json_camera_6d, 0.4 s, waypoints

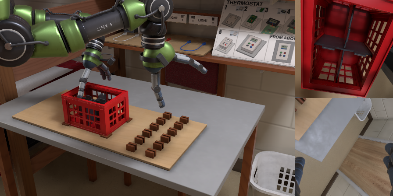R 93 -35 915, 58 64 51, 75 -66 -2, 126, tips 0 -75 146, 12 74 147, -12 74 147. L -197 -37 1224, -1 91 42, -39 38 -84, 126, tips 0 95 132, 12 -94 134, -12 -94 134. Base. Camera 626, -1 -91 -41
{"right": {"position": [0.093, -0.035, 0.915], "rotation": [-0.324, -0.390, 0.862, 0.751, -0.661, -0.017], "gripper": 0.126, "thumb": [0.000, -0.075, 0.146], "index": [0.012, 0.074, 0.147], "middle": [-0.012, 0.074, 0.147]}, "left": {"position": [-0.197, -0.037, 1.224], "rotation": [0.921, 0.176, -0.349, -0.390, 0.382, -0.838], "gripper": 0.126, "thumb": [0.000, 0.095, 0.132], "index": [0.012, -0.094, 0.134], "middle": [-0.012, -0.094, 0.134]}, "base": [0.000, 0.000, 0.000]}

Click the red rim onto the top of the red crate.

{"right": {"position": [0.093, -0.035, 0.914], "rotation": [-0.324, -0.390, 0.862, 0.750, -0.661, -0.017], "gripper": 0.126, "thumb": [0.000, -0.075, 0.146], "index": [0.012, 0.074, 0.147], "middle": [-0.012, 0.074, 0.147]}, "left": {"position": [-0.195, -0.074, 1.207], "rotation": [0.920, 0.177, -0.349, -0.391, 0.381, -0.838], "gripper": 0.126, "thumb": [0.000, 0.094, 0.132], "index": [0.012, -0.094, 0.133], "middle": [-0.012, -0.094, 0.133]}, "base": [0.000, 0.000, 0.000]}
